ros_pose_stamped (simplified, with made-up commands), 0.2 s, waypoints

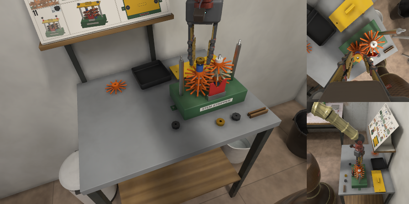R 614 24 202, 0 0 -100, -52 -86 0, 38. Base. Camera 125 263 545, 70 -9 -71, -24 -97 -11
pose: {position: {x: 0.6140, y: 0.0240, z: 0.2016}, orientation: {x: 0.963, y: -0.268, z: 0.002, w: 0.002}}
gripper: {position: 0.0377}
base: {forward: 0.0000, left: 0.0000, turn_left: 0.000}

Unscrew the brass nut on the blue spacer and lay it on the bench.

pose: {position: {x: 0.6143, y: 0.0237, z: 0.2014}, orientation: {x: 0.859, y: -0.512, z: 0.003, w: -0.001}}
base: {forward: 0.0001, left: 0.0000, turn_left: 0.000}
